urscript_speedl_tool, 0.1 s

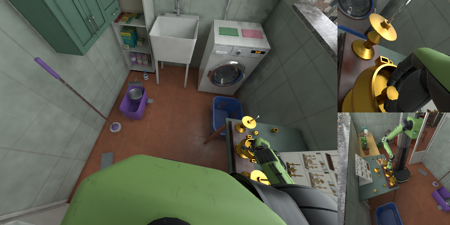R 515 712 139, 17 98 -5, 66 -8 75, 22, tips 14 27 124, 23 64 125, 6 64 124, -10 40 63. Base. Camera 886, 0 88 48, 100 0 0

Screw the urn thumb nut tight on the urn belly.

speedl(in_tool([0.000, 0.000, 0.000, 0.20, 0.40, 1.47]), a=5)
rq_move(237)
set_thumb([0.003, 0.018, -0.007])
set_index([0.000, 0.000, 0.000])
set_middle([0.000, 0.000, 0.000])
set_ring([0.000, 0.000, 0.000])
set_base([0.000, 0.000, 0.00])
